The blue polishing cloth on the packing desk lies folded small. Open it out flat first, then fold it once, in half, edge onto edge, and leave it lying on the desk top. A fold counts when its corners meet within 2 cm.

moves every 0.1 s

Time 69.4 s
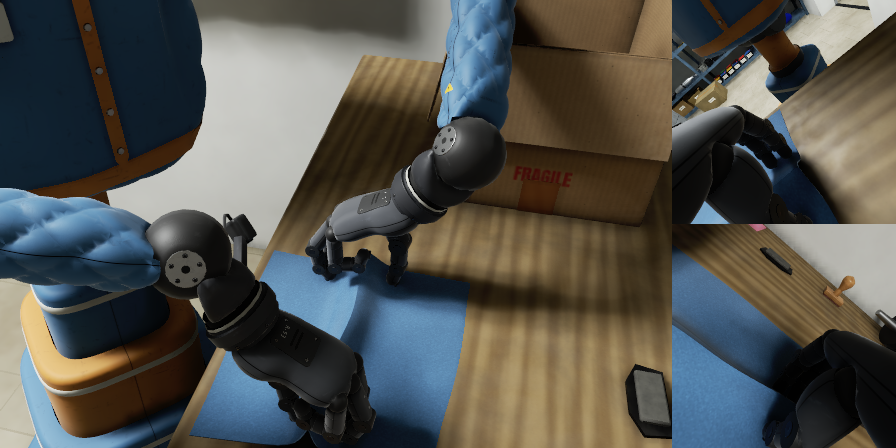C538 R498633346500600499596500470027t516525624i525568625m506568624r487540567e399564350 L509633399499600500597501476059t517492624i527416625m506416624r487460567e537546453

Li500503500
Lt500498500
Rt500502500i500498500m500499500 L499500501m500501500
R498500500t501503500 Lt500498500
R498501500t501513497i500494498m500494498r500500498 L499501501t500498500
R498502500t502521494i499490497m500490497r500500497 Lt500498500m500502500
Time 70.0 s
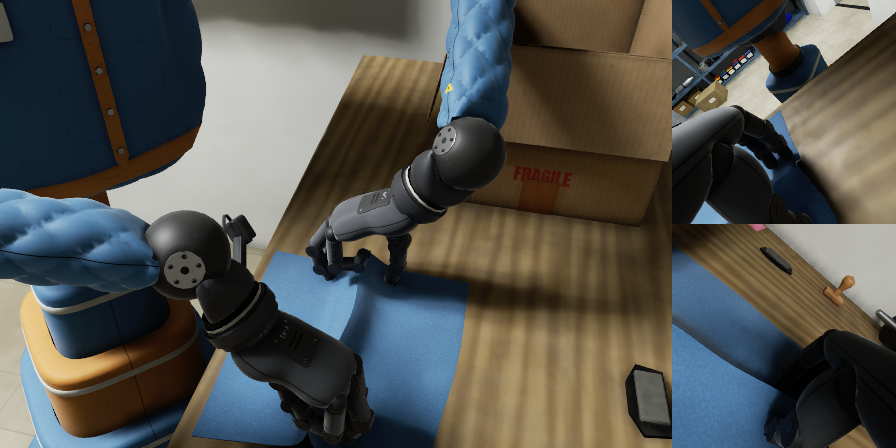C538 R497633346500600499596500470016t517532622i525564624m506565623r487540566e399564350 L509633399499600500597501476056t517490623i527419625m506417625r487460567e537546453

R499502501t502520494i499490498m500491497 Lt500497500
R499501501t501510497i500494499r500500497 L499502501
R498501500t500502500i500498500m500499500r500500497
R498502500t500499501i500500501m500500501r500500497
R498503500t500496502i500501501m500501502r500500497 L500501501i500499499
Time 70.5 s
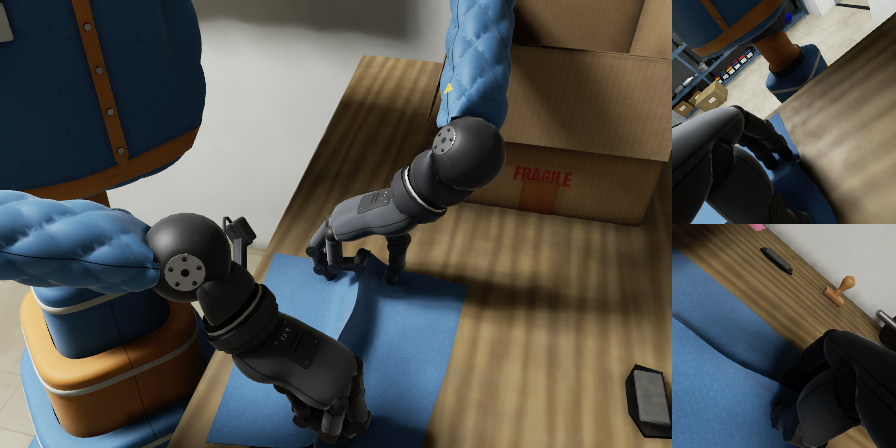C538 R498633346501600499596499471002t518540621i525558623m506559623r487541561e399564350 L509633399499600500597501476054t516489623i527419625m506418624r487460567e537546453

Rt500495502r500500497
Rr500501498 L499502501i500499500
Rt499495502i500502501m500501501
Rr500501501
Rt499495502i500503501r500500503 L499501501m500501501
Ri500502501r500499504
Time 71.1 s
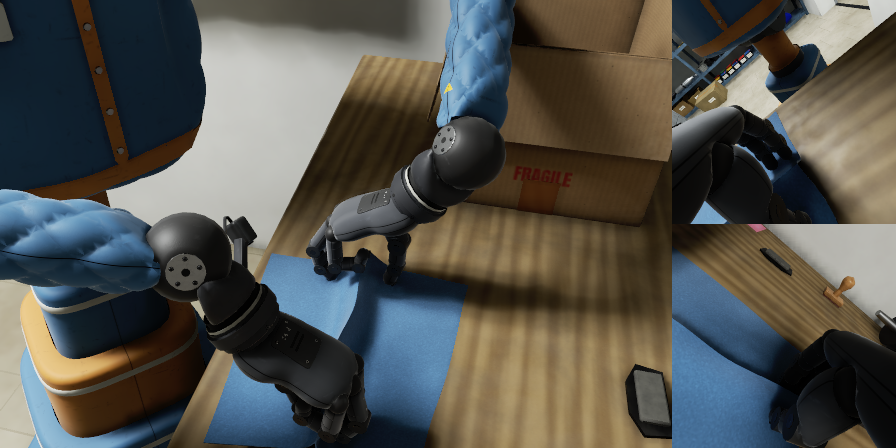C538 R498633346501600499596499471004t517539622i525558623m506560624r487542560e399564350 L509633399499600500597501476054t516488623i527418624m506418624r487460567e537546453

Lt501499500
Rt500495502r500500502
R497503500r500500502
hold
hold
Rr500500501 Lm500499500
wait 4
Rr500500501
Lt501500500
hold
Lt501501501
hold
Lm500499501
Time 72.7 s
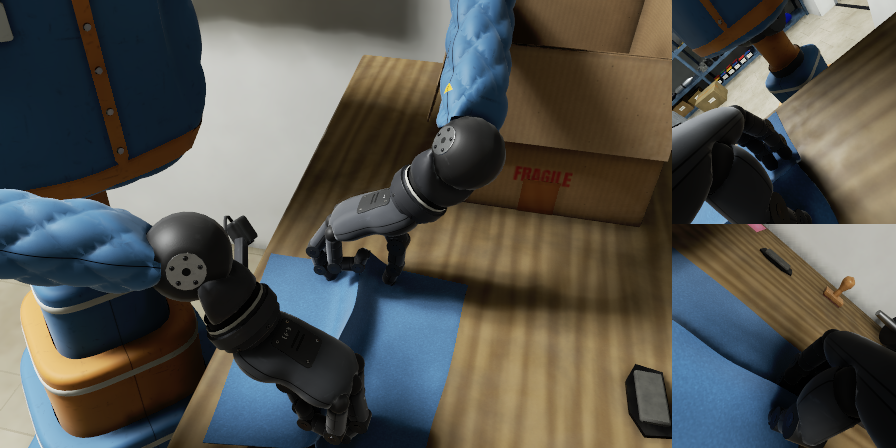C538 R498633346501600499596499471005t517538622i525559624m506560624r487541566e399564350 L509633399499600500597501476053t517488624i527418625m506418624r487460567e537546453

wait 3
Lt500501499
hold
L500501501t500502499
Lm500498500
Lt500501500
L499501501t500499500
hold
L499502501
hold
R497503500 L499501501t500499501m500500501
hold
hold
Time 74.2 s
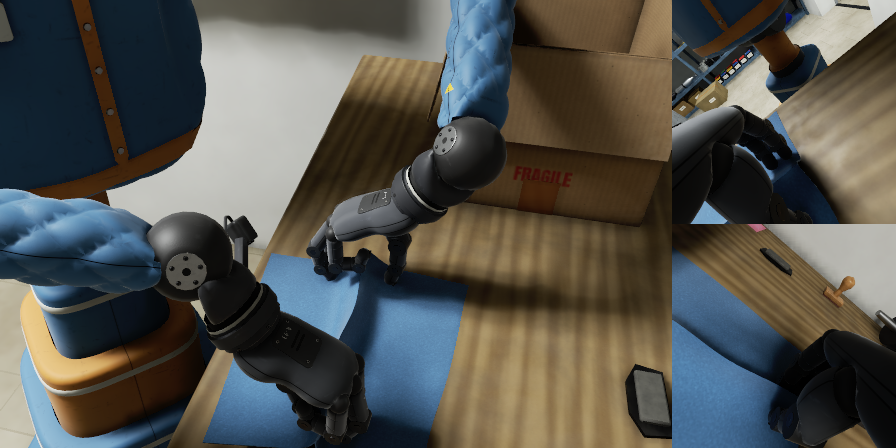C538 R498633346501600499596499471005t517538622i525559624m506560624r487541566e399564350 L509633399499600500597501476055t517489624i527418625m506418625r487460567e537546453

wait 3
R497504500
hold
hold
L499501502t499499499
R496503500
hold
L499502502t500499500
Rt499496501 Lt501500500
R497503499
L500501502
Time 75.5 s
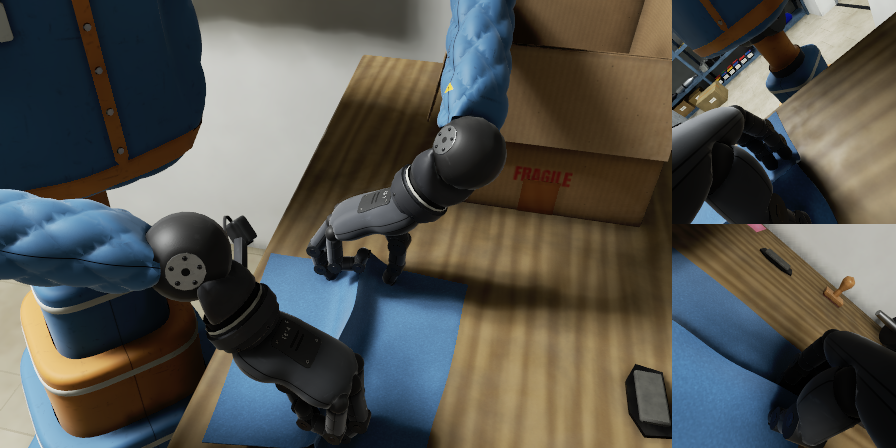C538 R498633346501600500596499471006t517538623i525559624m506560624r487541566e399564350 L509633399499600500597501477053t516488623i527418625m506418625r487460567e537546454

Lm500499500
Lt500501501
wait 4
Lt501502500
hold
hold
Lt501502499
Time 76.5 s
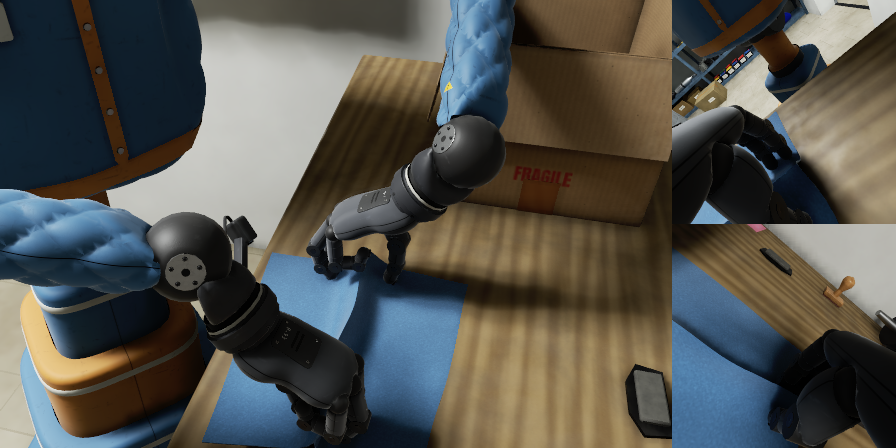C538 R498633346501600500596499471006t517537623i525559624m506560624r487541566e399564350 L509633399499600500597501476054t517489624i527418625m506418624r487460567e538546454

hold
hold
hold
Lm500501500
Lt500499500
hold
L499501501
Lt500499501
hold
Lm500500501
hold
Lt499498500
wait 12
Lt501498499
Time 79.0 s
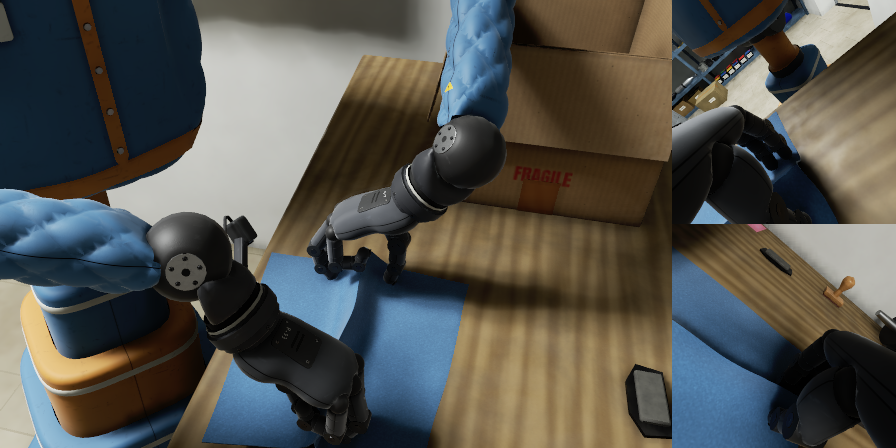C538 R498633346501600500596499471006t517537623i525559624m506560624r487541566e399564350 L509633399499600500597501477054t516489624i527418625m506418625r487460567e538546454

hold
hold
Lm500499500
Lt500501500
hold
R496504499 Lt500501501
hold
Lt500502501
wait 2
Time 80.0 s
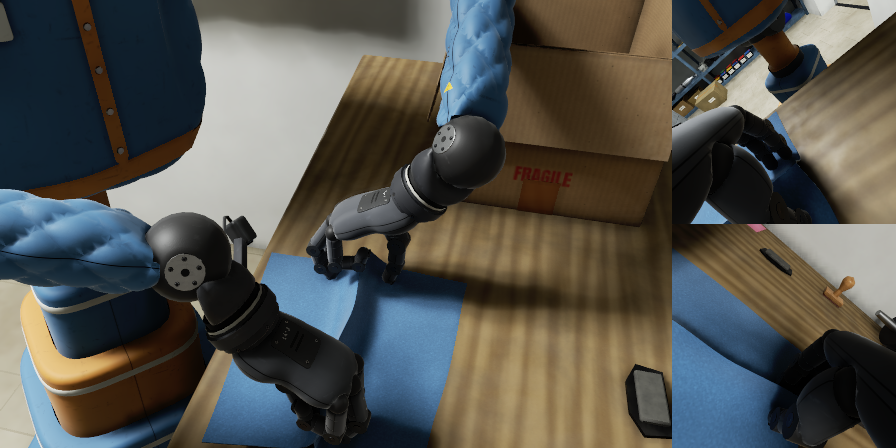C538 R498633346501600500596499471006t517538623i525559624m506560624r487541566e399564350 L509633399499600500597501476053t517488624i527418625m506418624r487460567e537546454

hold
Lt500502500
hold
hold
hold
Lt500502500m500499501
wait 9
L499499500500500500500t500500499
hold
hold
Lm500499500
Lt500499501
Lt500503501i500496500m500495500
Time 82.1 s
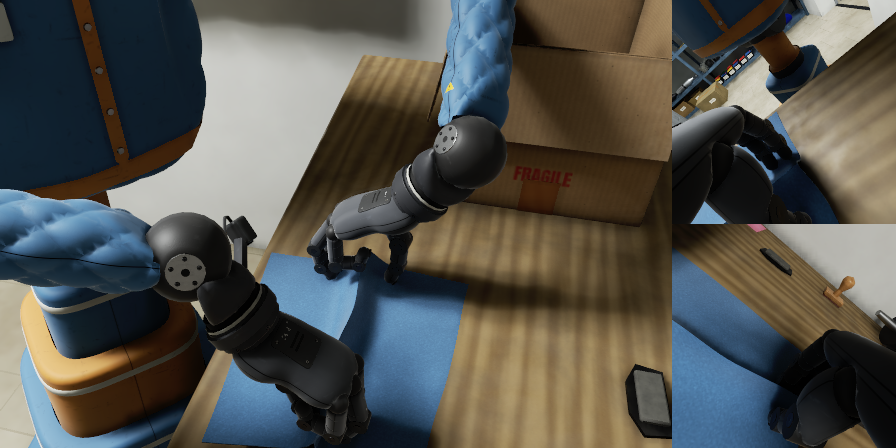C538 R498633346501600500596499471006t517537623i525559624m506560624r487541566e399564350 L509633399499600500597501476055t517489623i527418625m506418625r487460567e538546454

hold
Lm500495500
Lt500502500i500499500
hold
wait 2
Rt500503499i500497499m500497499r500500499 Lt500496500i499505500m500504500
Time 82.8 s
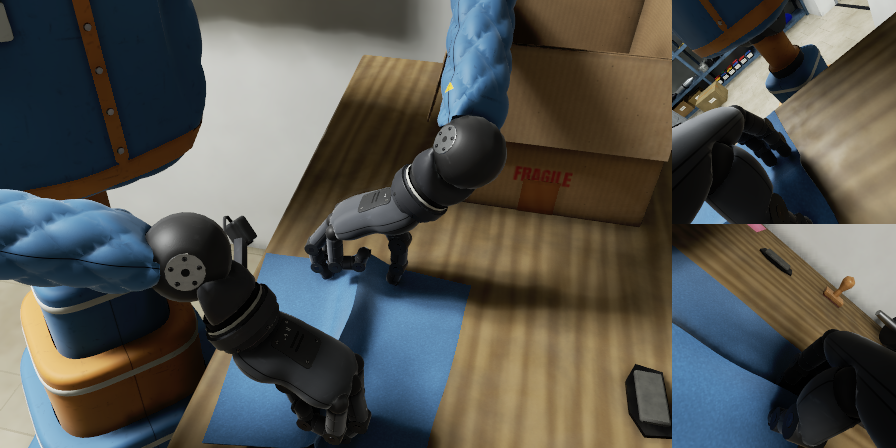C538 R498633346501600500596499471006t517537623i525559624m506560624r487541566e399564350 L509633399499600500597501476062t517492624i527415625m506413625r487460567e537546454

R497503499t501513495i499492498m500492497r500500497 Lm500505500
Rt502523490i499487495m500488494 L499500500500500499500t500496500i500505500m500505500
R497502500t503523489i499487495m500489494r500500497 L499501500t500496500i500505500m500505500
Rt503524489r500500497 Lt500496500i500505500m500505500
Rm500491496 L499501501t500496500i500505500m500505500
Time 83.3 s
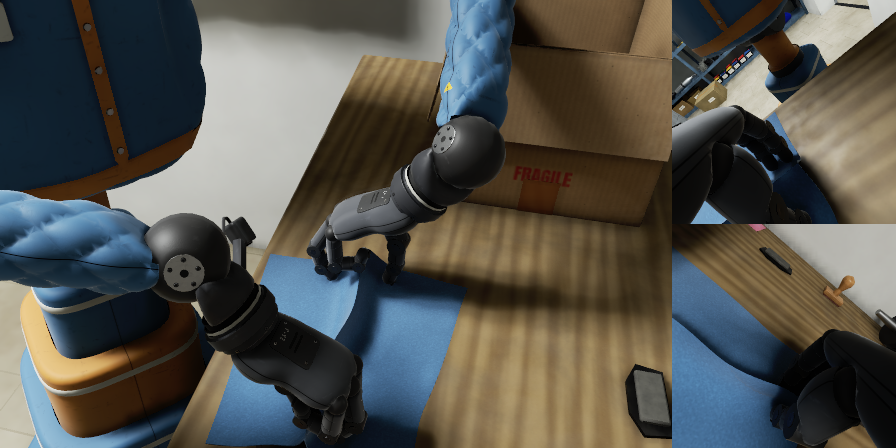C538 R498633346501600499596499470000t517541621i524557623m506555622r487541561e399564350 L509633399499600500597500476049t516487624i526423625m506420625r487460567e537546454

Ri499487495r500500497 Lt500496500i500505500m500505500
R498503500m500490496 Lt500496500i500505500m500505500
Rt504524489i499486495r500501497 Lt500496500i500505500m500505500
Rm500489495 Lt500495500i500505500m500505500
R497502500i499486495r500501498 Li500505500m500505500
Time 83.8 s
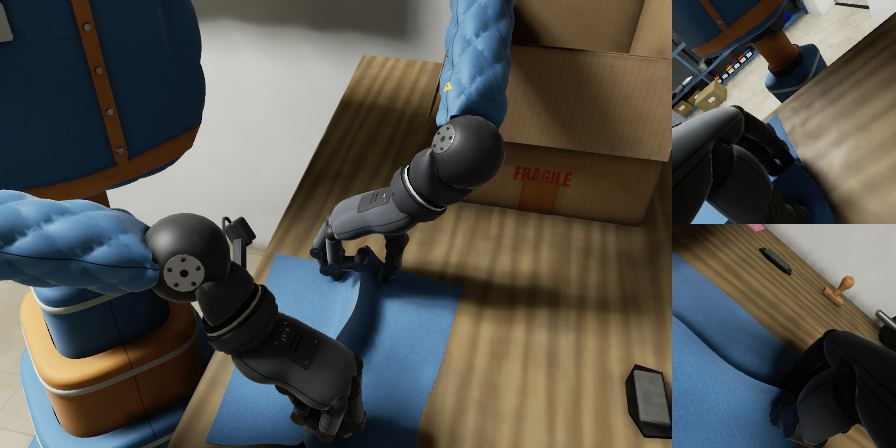C538 R498633346501600499596499470000t517541622i524557624m506554623r487542558e399564350 L509633399499600500597500476038t516482624i526429625m506427624r487460567e537546454

Rt504525488i499485494r500501499 Lt501495500i500505500m500505500
Rr500501499 Lt501495500i500505500m500505500
Lt501495500i500505500m500505500
Lt500495500i500505500m500505500
Lt500494500i500505500m500505500
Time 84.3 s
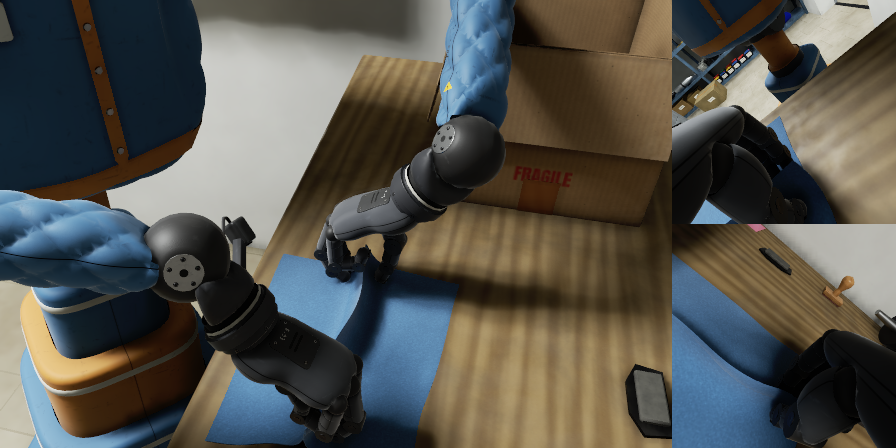C538 R498633346501600499596499470000t517540622i524557624m506554623r486543557e399564350 L509633399500600500597500476025t516477624i525437625m506434624r487460567e538546454

Rm500489494 Lt500494500i500505500m500505500
Lt500494500i500505500m500505500
R498503500 Lt500494500i500505500m500505500
Lt501494500i500505500m500505500
Rt504526488 Lt501494500i500505500m500505500
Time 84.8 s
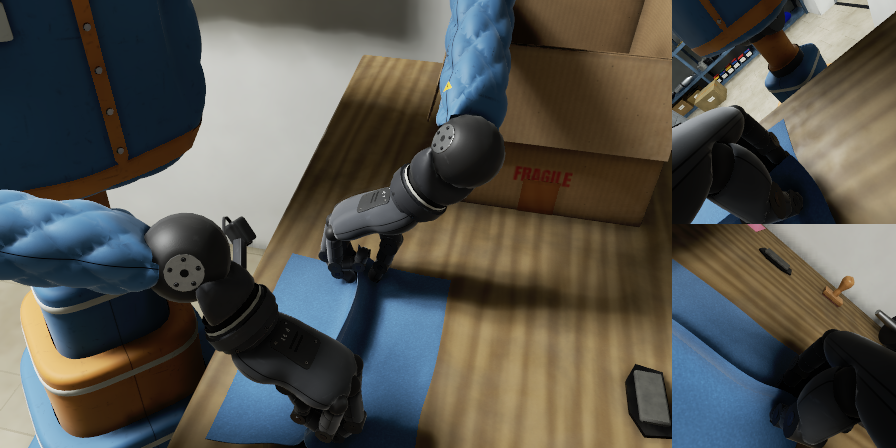C538 R498633346501600499596499470000t517540622i524556624m506554623r486543557e399564350 L509633399500600500597500476010t516469624i524444625m506442625r487460567e538546454

R497502500 Lt501493500i500505500m500505500
Lt500493500i500505500m500505500
L499501501t500492499i499506499m500506499
Lt500495499m500506500
R498503500 Lt501497499m500506500
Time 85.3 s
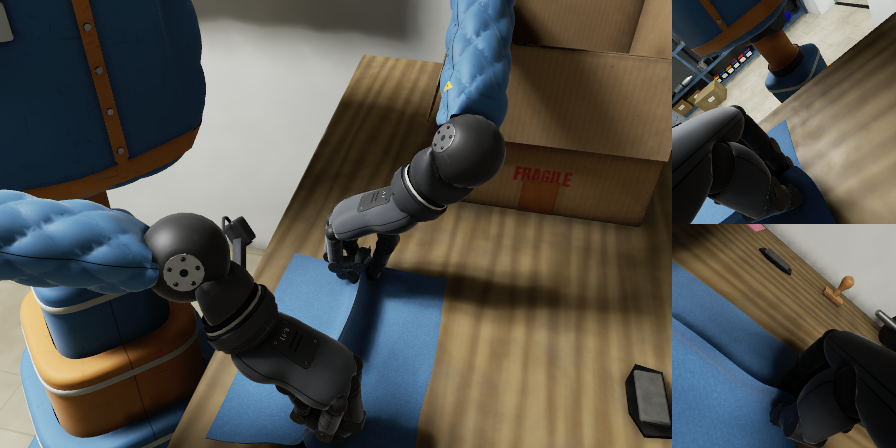C538 R498633346501600499596499470000t517541622i524557624m506554623r486543557e399564350 L509633399500600500597500476002t516466625i524449625m506447625r487460567e538546454

Lt501494498i500502499m500502499
L499501501t502481494i499507497m500506496r500500499
Lt503470489i499513495m500510493r500500497
R497502500 Lt505463483i499518492m500515491
Lr500500497
Lr500500497
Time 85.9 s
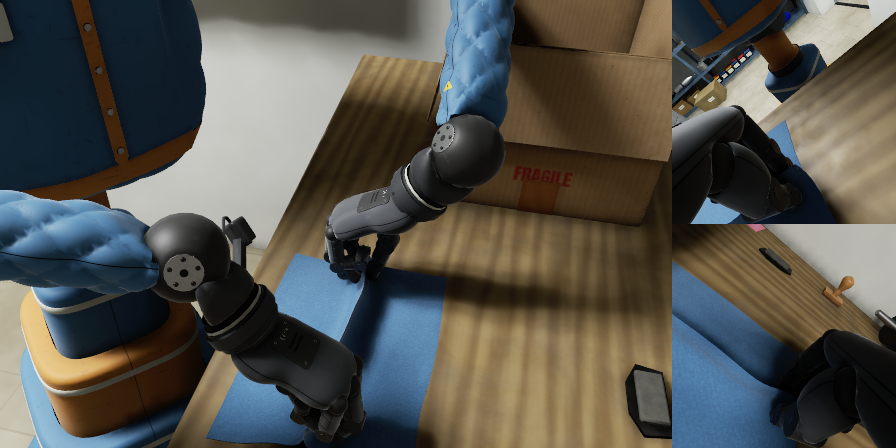C538 R498633346501600500596499470000t517541622i524557624m506554623r486543557e399564350 L509633399500600500597500477000t516465624i524449625m506448625r487460563e538546454

Lt505464484r500500497
L499501500r500500497
Lr500500497
R498503500
Lr500499498
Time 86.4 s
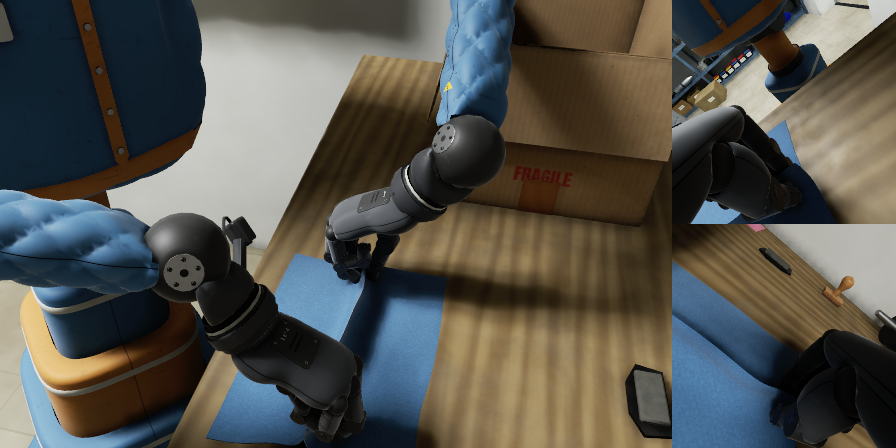C538 R498633346501600499596499470000t517541622i524557624m506554623r486543557e399564350 L509633399500600500597500476000t516465624i524449625m506448625r487460559e538546454

R497503500 Lr500499498
hold
Lr500499499
hold
R498499500500500500500t503523490i499487495m500490495r500500501 Lr500499499
R498498500t502510496i500495498m500498498r500499504
R497498500t500494501i500504500m500507501r500498508
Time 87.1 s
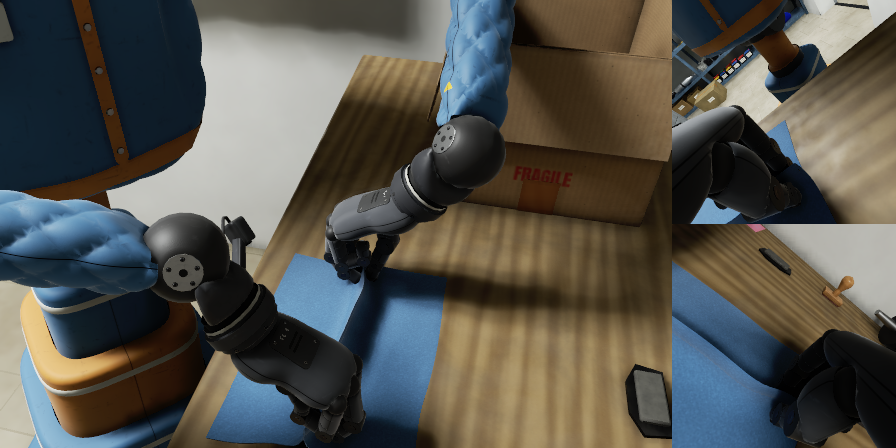C538 R498633346501600500596499470000t517541622i524557624m506555623r487542558e398564350 L509633399500600500597500476000t516465624i524449625m506448625r486457556e538546454

R496498501500499500500t500488501i501508500m500510501r500500507
R495498502499498499500t500487502i501508501m500510502r500499506
R495498501499498498500t500491501m500505501
R495499501500498498500t500497500i500501500
R496499501500498498500
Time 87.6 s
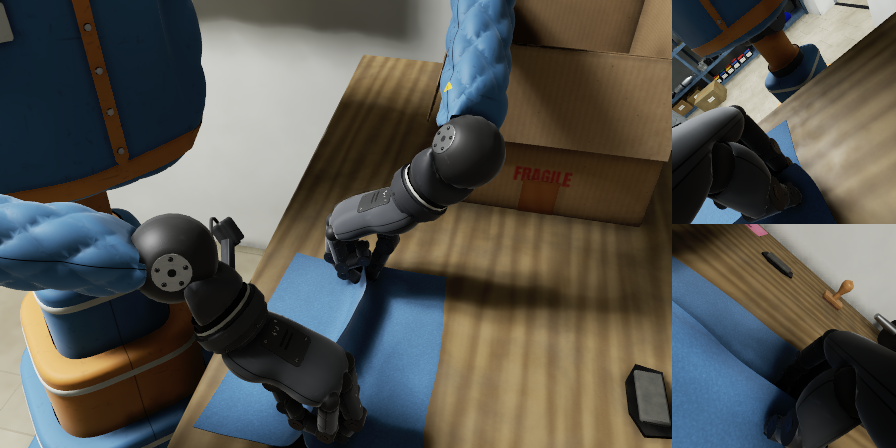C538 R496633346503600499596497473020t517529623i525565625m506565625r487540566e396564348 L509633399500600500597500476000t516465625i524449625m506448625r486457556e538546454

R497499502
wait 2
R498499500t499500501
hold
R498498500t499499501
R498496500
